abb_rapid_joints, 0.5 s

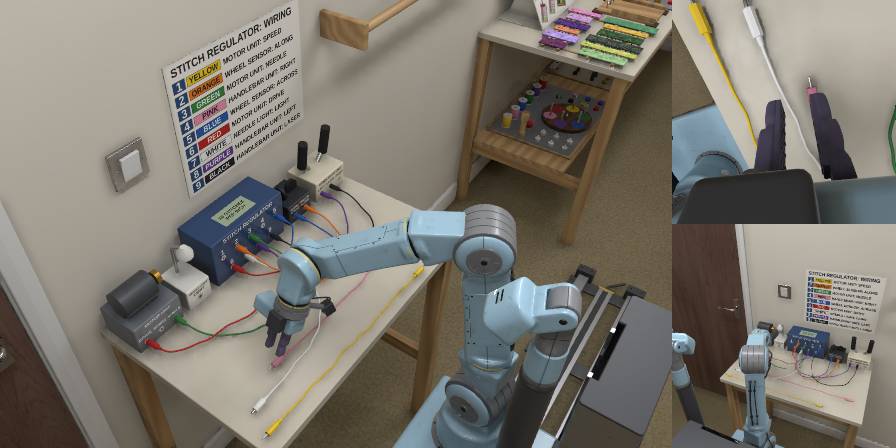R joints 7 2 33 115 7 61 -86, 400 225 939, 6 40 -91, 99 -14 0, 20. Torso joints 310. Base. Camera -134 749 1939, 44 -59 -67, -80 -59 -1
MoveAbsJ [7.1,2.5,32.6,114.6,7.1,60.9,-85.8], vmax, fine, tool0;
g_MoveTo 19.6;
Set_torso [310.3];
Set_base [0.0,0.0,0.0];

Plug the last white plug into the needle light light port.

MoveAbsJ [1.0,7.5,36.6,115.0,6.0,54.9,-82.6], vmax, fine, tool0;
Set_base [0.0,0.1,0.0];
